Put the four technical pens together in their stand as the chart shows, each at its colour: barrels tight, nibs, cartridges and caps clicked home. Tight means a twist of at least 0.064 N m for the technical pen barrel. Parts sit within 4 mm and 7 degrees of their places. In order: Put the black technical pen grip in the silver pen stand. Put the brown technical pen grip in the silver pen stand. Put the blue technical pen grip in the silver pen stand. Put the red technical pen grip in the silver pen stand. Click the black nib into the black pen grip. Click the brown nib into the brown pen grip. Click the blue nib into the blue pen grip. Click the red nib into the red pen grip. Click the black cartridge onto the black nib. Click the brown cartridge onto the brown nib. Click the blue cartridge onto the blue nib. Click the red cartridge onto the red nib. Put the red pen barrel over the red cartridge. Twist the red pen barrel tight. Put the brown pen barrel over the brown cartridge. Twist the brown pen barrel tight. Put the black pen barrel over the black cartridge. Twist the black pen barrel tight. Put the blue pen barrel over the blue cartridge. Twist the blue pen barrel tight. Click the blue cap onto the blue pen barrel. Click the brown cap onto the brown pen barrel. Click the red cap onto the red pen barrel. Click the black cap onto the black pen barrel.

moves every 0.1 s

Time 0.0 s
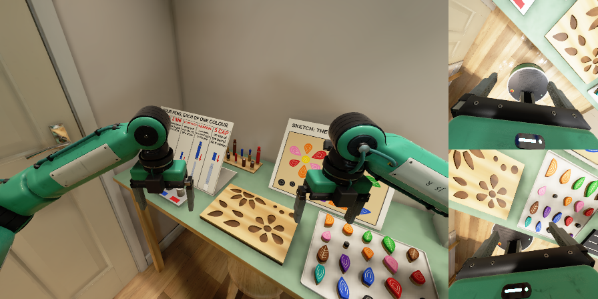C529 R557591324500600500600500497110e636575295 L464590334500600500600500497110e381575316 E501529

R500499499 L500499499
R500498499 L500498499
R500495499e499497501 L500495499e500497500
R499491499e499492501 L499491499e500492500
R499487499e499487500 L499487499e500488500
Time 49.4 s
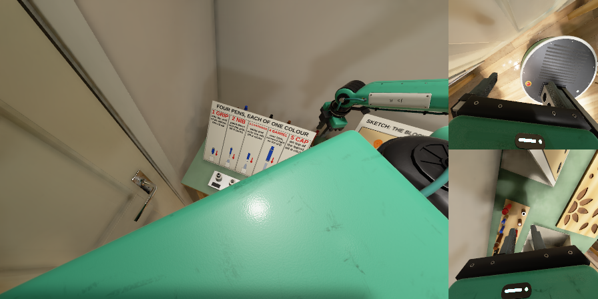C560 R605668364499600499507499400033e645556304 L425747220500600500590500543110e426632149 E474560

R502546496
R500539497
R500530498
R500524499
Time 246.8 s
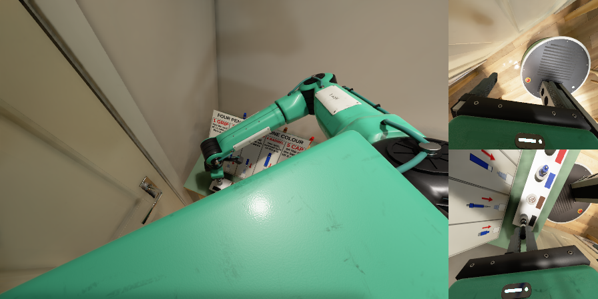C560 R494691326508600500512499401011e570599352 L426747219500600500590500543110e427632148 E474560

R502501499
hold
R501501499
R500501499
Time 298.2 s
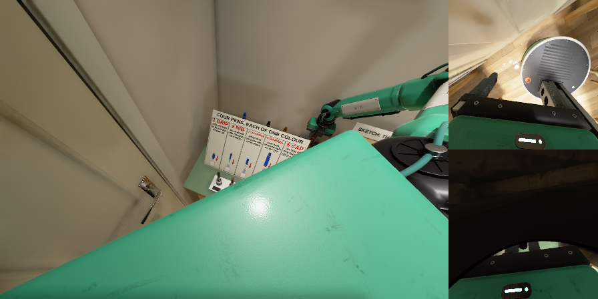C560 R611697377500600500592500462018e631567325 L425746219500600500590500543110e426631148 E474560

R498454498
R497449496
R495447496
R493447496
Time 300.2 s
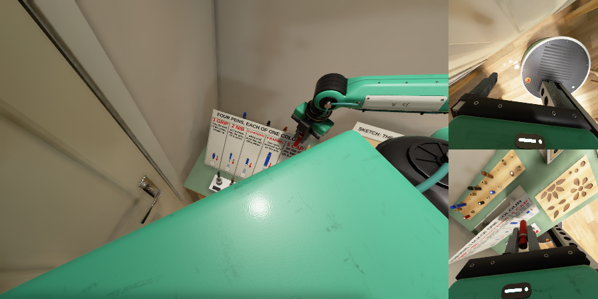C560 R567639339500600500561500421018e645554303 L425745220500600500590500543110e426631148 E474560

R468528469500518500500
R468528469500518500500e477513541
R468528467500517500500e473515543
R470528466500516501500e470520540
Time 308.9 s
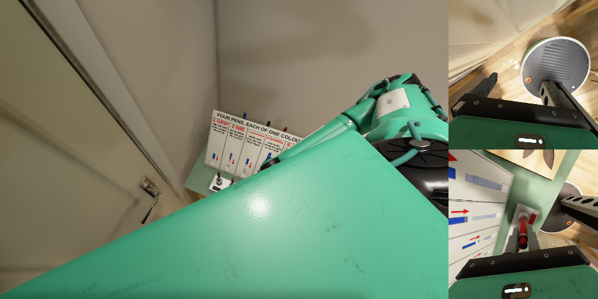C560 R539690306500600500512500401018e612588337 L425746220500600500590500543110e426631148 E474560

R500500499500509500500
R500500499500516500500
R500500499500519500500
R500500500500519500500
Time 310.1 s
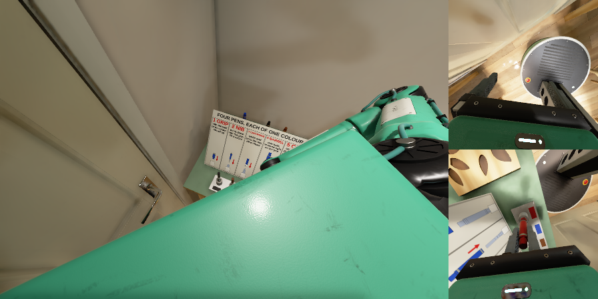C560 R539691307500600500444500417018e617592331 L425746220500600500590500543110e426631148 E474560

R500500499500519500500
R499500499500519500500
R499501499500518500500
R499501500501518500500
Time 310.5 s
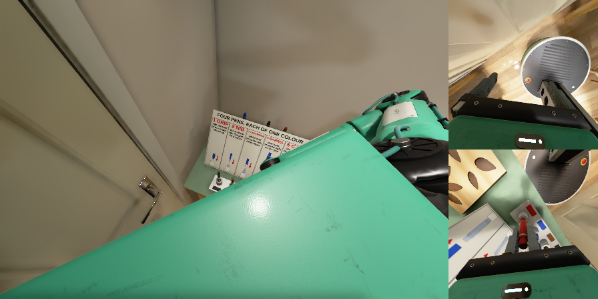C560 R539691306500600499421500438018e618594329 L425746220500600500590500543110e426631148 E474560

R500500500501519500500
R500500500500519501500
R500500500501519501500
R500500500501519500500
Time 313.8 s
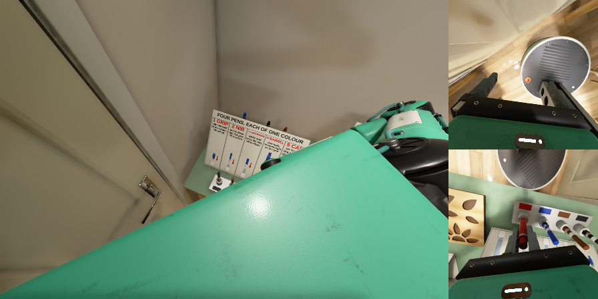C560 R539692306500600500400500505018e621597324 L425746220500600500590500543110e427631148 E474560

R501500500500516500500
R501500500500517500500
R500500500501516500500
R500500500501516499500
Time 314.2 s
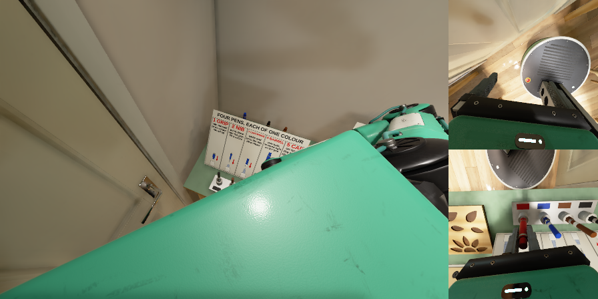C560 R539692306499600500403499525018e622598322 L425746220500600500590500543110e427631148 E474560

R500500500500516499500
R501500499500516500500
R501500499501516500500
R500500499501516500500
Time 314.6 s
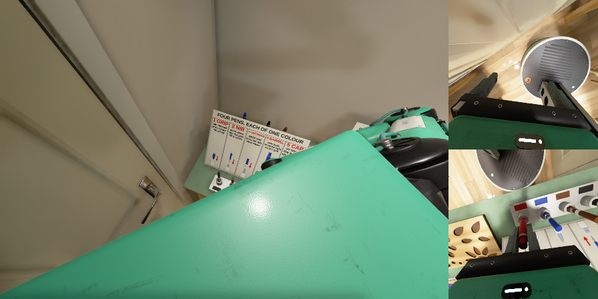C560 R539692306499600500413499550018e623599320 L425746220500600500590500543110e427631148 E474560

R500500500500516499500
R500500500500515499500
R501500500500515500500
R501500499501516500500
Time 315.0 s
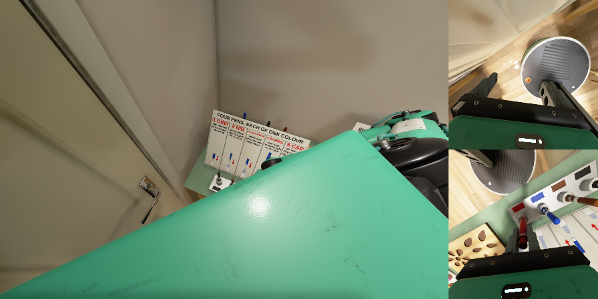C560 R539692306499600500427500568018e623600319 L425746220500600500590500543110e427631148 E474560

R500500499501516500500
R500500499500516499500
R500500500500516499500
R500500500500514500500
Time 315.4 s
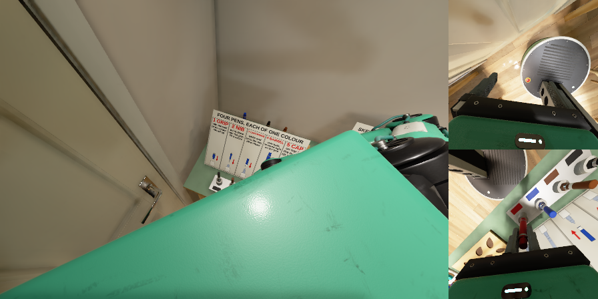C560 R539692306500600500445500583018e624601317 L425746220500600500590500543110e427631148 E474560

R500500500500508500500
hold
hold
R500500499501503500500
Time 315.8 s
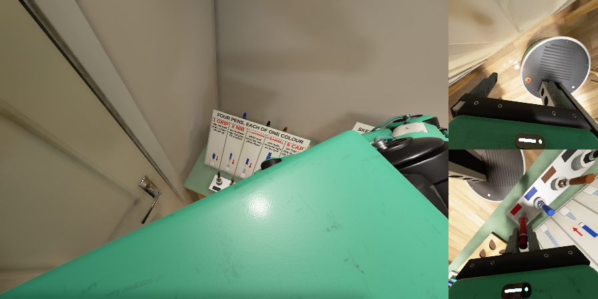C560 R539692306500600500449500586018e624602316 L425746220500600500590500543110e426631148 E474560

R500500499501515500500
R500500500500526500500
R500500500500529500500
R500500500500524500500
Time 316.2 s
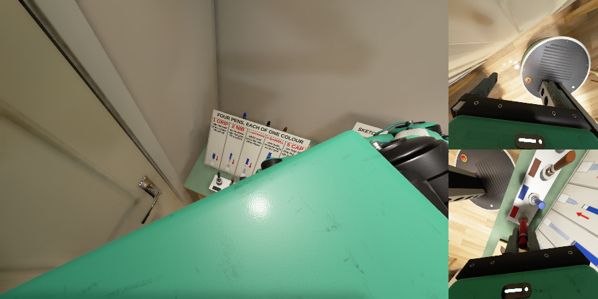C560 R539692306500600500477500597018e625604313 L425746220500600500590500543110e426631148 E474560

R501500499501517500500
R500500499501514500500
R500500499501513500500
R500500500500514500500
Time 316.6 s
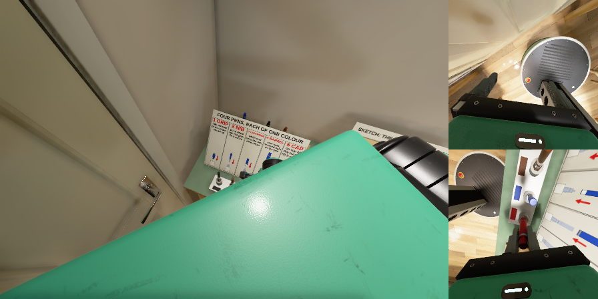C560 R539692307500600500502500600018e628614295 L425746220500600500590500543110e426631148 E474560

R500500500500514500500
R500500500500512500500
hold
hold
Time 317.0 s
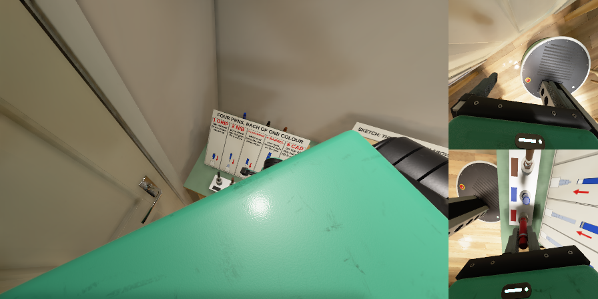C560 R539692307500600500515500599018e626620281 L425746220500600500590500543110e426631149 E474560

hold
R500500500500500500514
R500500500500500500511
hold
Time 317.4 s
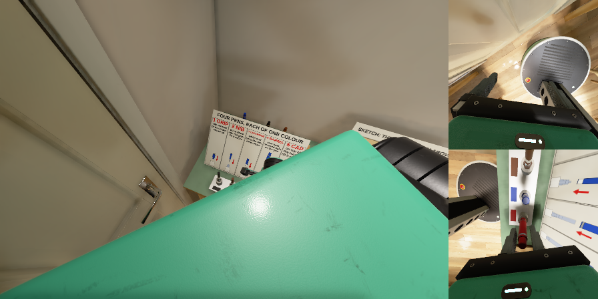C560 R539692307500600500515500599029e626620281 L425746220500600500590500543110e426631148 E474560

hold
hold
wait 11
Re499502495
R500500500
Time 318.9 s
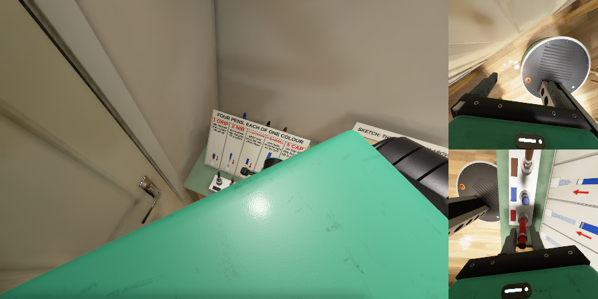C560 R539692307500600500515500599029e626621280 L425746220500600500590500543110e426632148 E474560

hold
hold
R500499500500499500500
R500499499500490500500
R500500499500478500500
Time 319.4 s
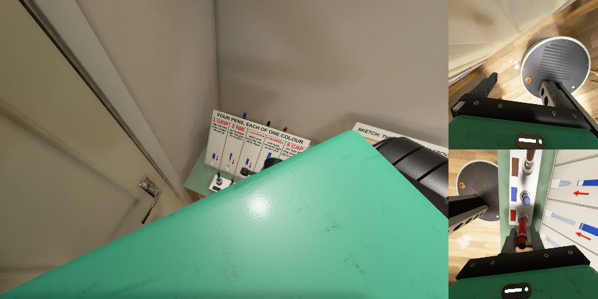C560 R539692307500600500510500600029e626620281 L425746220500600500590500543110e426632149 E474560

R500500499500470500500
R500499500500468500500
R500499499500468500500
R500500499500468500500
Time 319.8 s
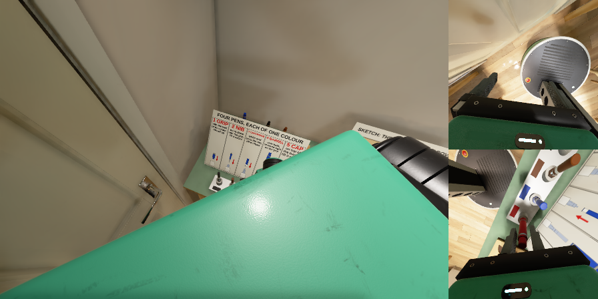C560 R539692307500600500471500596029e627617288 L425746220500600500590500543110e426632148 E474560

R500500499500468500500
R500499499500469500500
R500499499500469500500
R500499499500468500500
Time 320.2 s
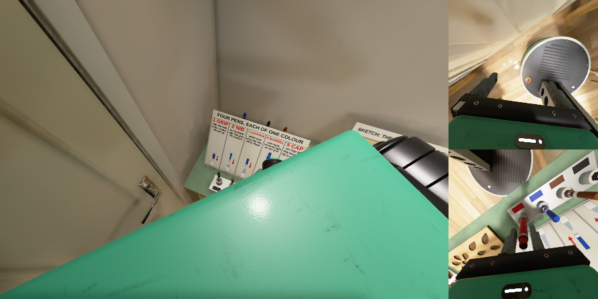C560 R539692306500600500427500568029e628614295 L425746220500600500590500543110e426632148 E474560

R500499499500468500500
R500499499500468500500
R500500499500469500500
R499500500499469500500
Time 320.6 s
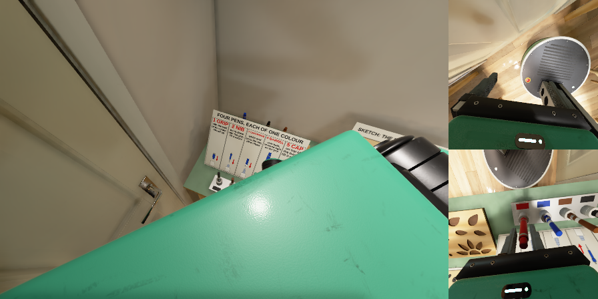C560 R539692306500600500404500528029e627611300 L425746220500600500590500543110e426632148 E474560

R499499500499468500500
R500499499500468500500
R500499499500468501500
R500499499500469501500
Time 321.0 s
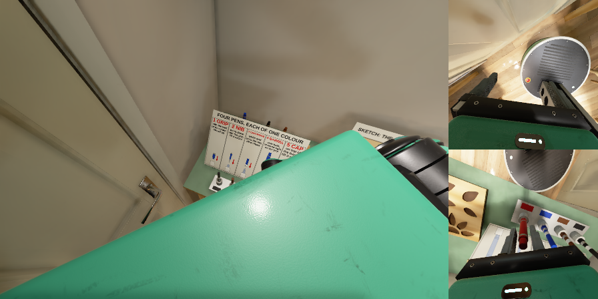C560 R539692306500600500402500482029e627609305 L425746220500600500590500543110e426632148 E474560

R500500499500469500500
R500500499500468500500
R500499499500468500500
R500499499500468500500
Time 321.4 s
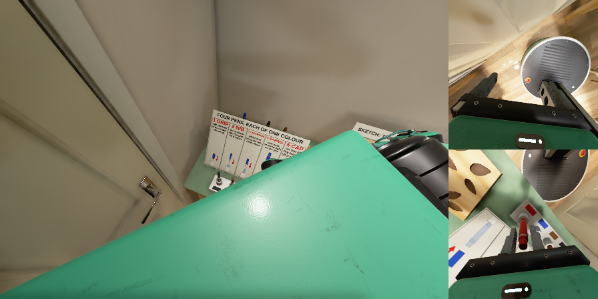C560 R539692306500600500417500444029e626607308 L425746220500600500590500543110e426632148 E474560

R500499500500469500500
R500499500500469500500
R500499499500468500500
R499500499500468500500
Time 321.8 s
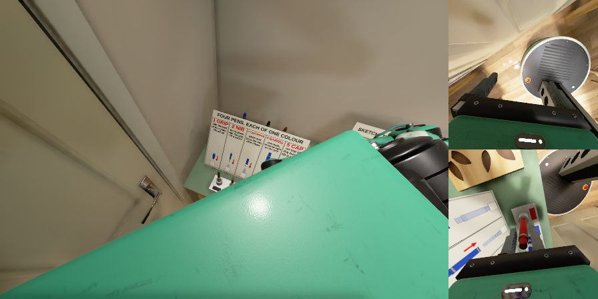C560 R539692307501600500455500410029e625605312 L425746220500600500590500543110e426632148 E474560

R499500499500469500500
R500499500500479500500
R500499499
hold
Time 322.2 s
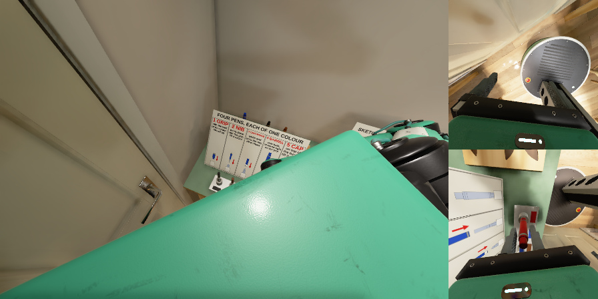C560 R539692307501600500485500401029e625604314 L425746220500600500590500543110e426632148 E474560

R500500499500500500500
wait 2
R501499499
hold
R500499499
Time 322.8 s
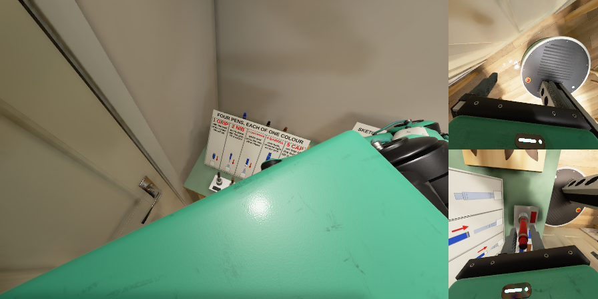C560 R539692307501600500485500401029e625604314 L425746220500600500590500543110e426632148 E474560

hold
R500499499500500500472
hold
hold
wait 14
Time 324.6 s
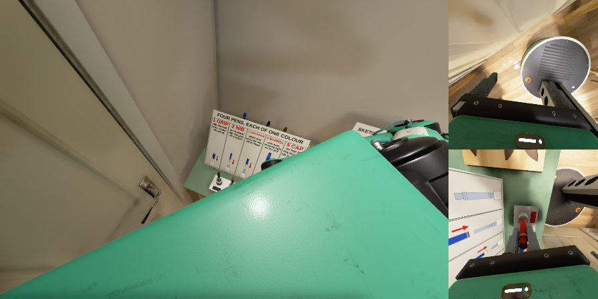C560 R539692306500600500485500401018e625603314 L425746220500600500590500543110e426632148 E474560

R500500499500506500500
R499500499500522500500
R499500499500535500500
R500500499500540500500
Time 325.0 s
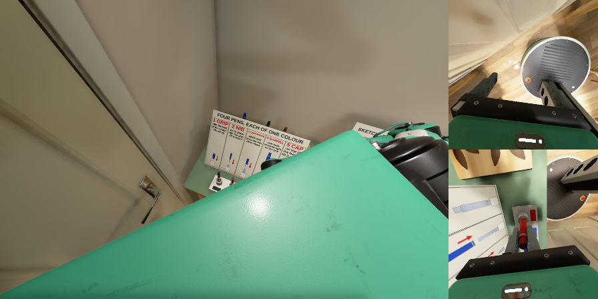C560 R539692306501600500458500409018e625605311 L425746220500600500590500543110e426632148 E474560

R500500499500541500500
R499500499500541500500
R499500499500541500500
R500499499500541500500
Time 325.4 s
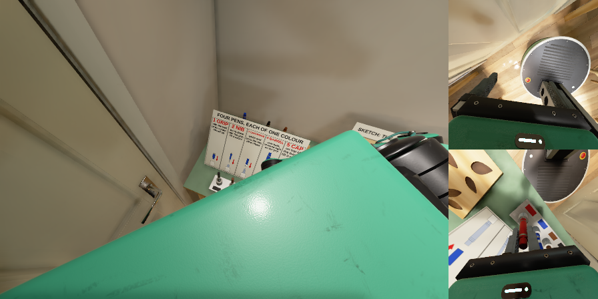C560 R539692306500600499414500448018e626608306 L425746220500600500590500543110e426632148 E474560

R500499499500541500500
R500499499500541500500
R499499499500541499500
R500500500500541499500
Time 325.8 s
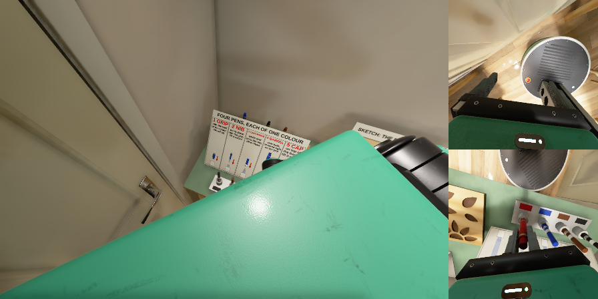C560 R539692306500600499400500505018e627611300 L425746220500600500590500543110e426632148 E474560

R500500500500541500500
R500500500501541500500
R500500499501541500500
R500500500500541500500
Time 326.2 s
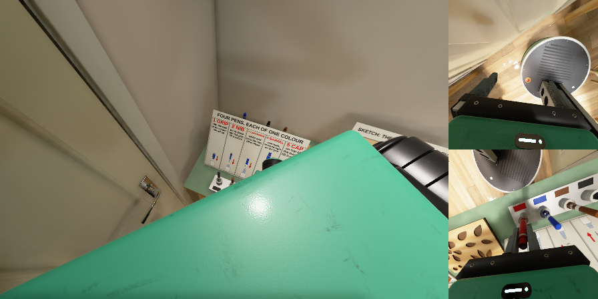C560 R539692306500600500421500561018e627615292 L425746220500600500590500543110e426632148 E474560

R500499500500541500500
R500499500500541499500
R500500500500541499500
R500500500500541500500
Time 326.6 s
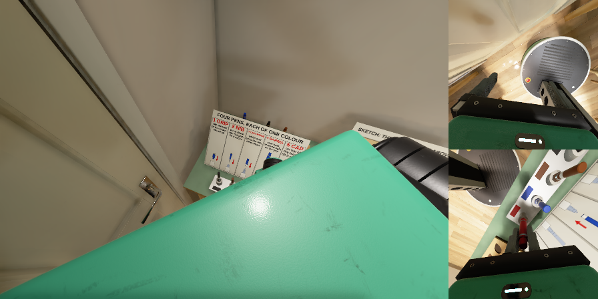C560 R539692307500600499469501595018e626621281 L425746220500600500590500543110e426632148 E474560

R500500499501540500500
R500500499501534500500
R500500499500519500500
hold
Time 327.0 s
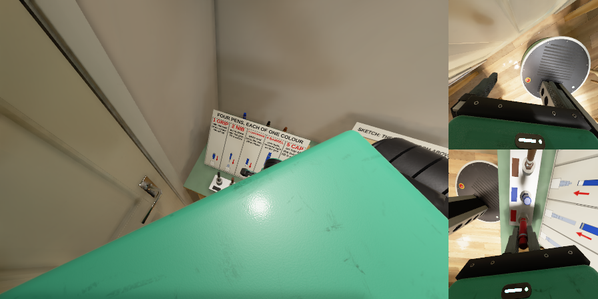C560 R539692307499600501515499599018e623625270 L425746220500600500590500543110e426632149 E474560

hold
R500500500500500500514
R500500500500500500511
hold
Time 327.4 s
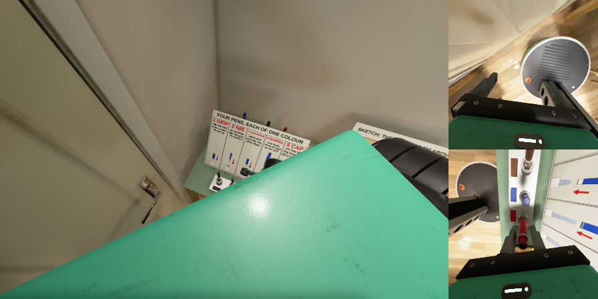C560 R539692307499600500515500599029e623626269 L425746220500600500590500543110e426632148 E474560

hold
hold
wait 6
R500499499500495500500
R500499499500483500500
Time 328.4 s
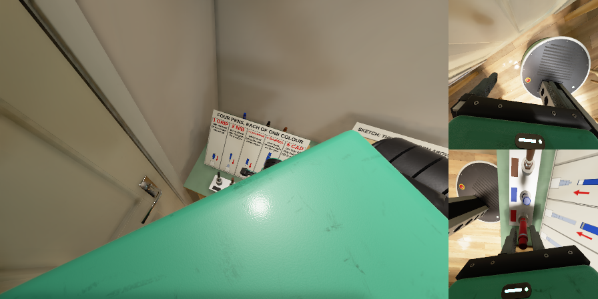C560 R539692307499600500513500599029e623625270 L425746220500600500590500543110e426632149 E474560

R500499500500473500500
R500500500500469500500
R500500500500468500500
R500499499500468500500
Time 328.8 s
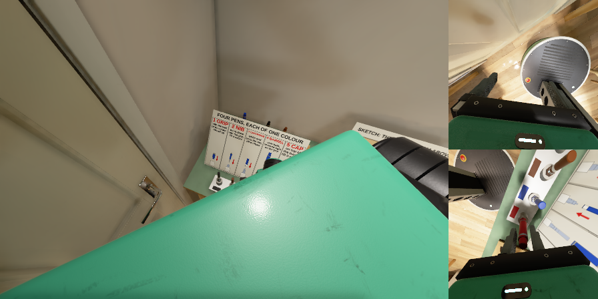C560 R539692307500600500476500597029e626621279 L425746220500600500590500543110e426632148 E474560

R500499499500469500500
R500499499500469500500
R500500500500468500500
R500500500500468500500
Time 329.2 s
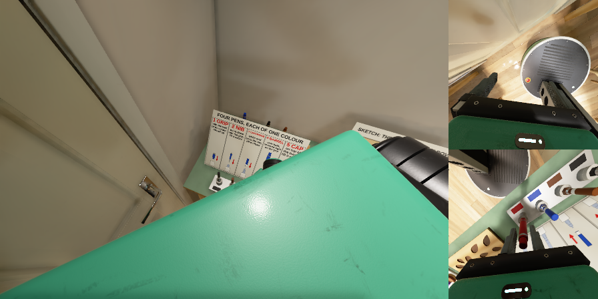C560 R539692307500600500431500572029e627617288 L425746220500600500590500543110e426632149 E474560

R500499499499469500500
R500499499499468500500
R500499499500468500500
R501500499500469500500
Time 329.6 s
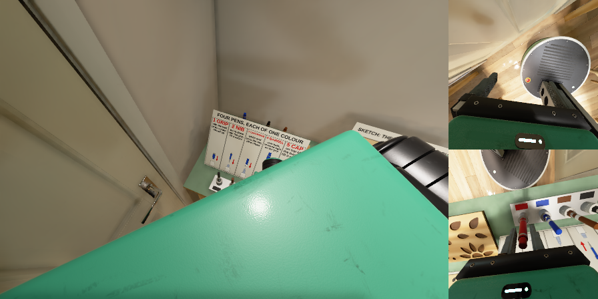C560 R539692306500600499406500534029e627614294 L425746220500600500590500543110e426632148 E474560

R500499499500469501500
R500499500500469501500
R500499500500468500500
R500500500500468500500
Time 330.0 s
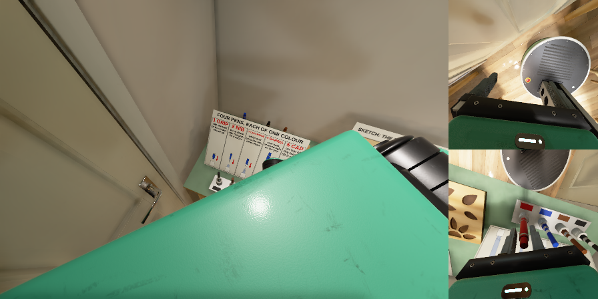C560 R539692307500600500401500488029e627611300 L425746220500600500590500543110e426632148 E474560

R499500499500469500500
R500499499500469500500
R500499499500468500500
R500499499500468500500
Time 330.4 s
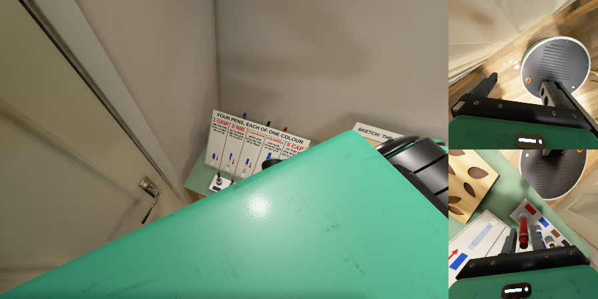C560 R539692307500600499417500445029e627609304 L425746220500600500590500543110e426632148 E474560

R500499499500468500500
R500499499500469500500
R500500499500469500500
R499500500500468500500
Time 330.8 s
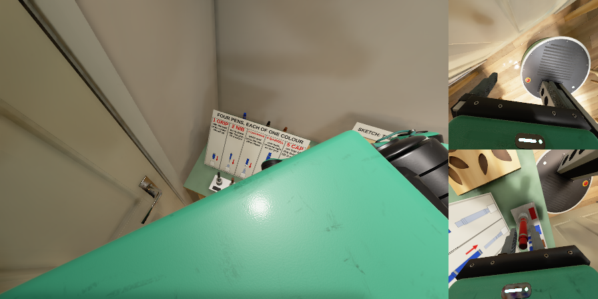C560 R539692306500600500450500413029e626607308 L425746220500600500590500543110e426632148 E474560

R500499500500468500500
R500499500500473500500
R500499499500485500500
hold
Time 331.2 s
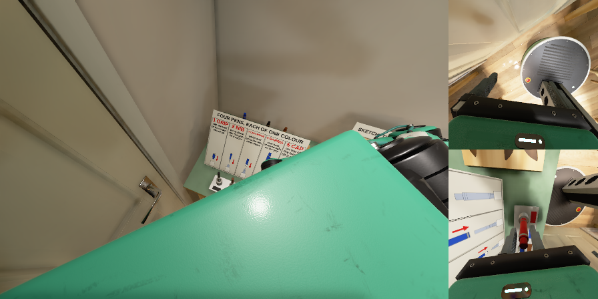C560 R539692307501600500485500401029e625605311 L425746220500600500590500543110e426632148 E474560

hold
hold
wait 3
R499500500500500500472
hold
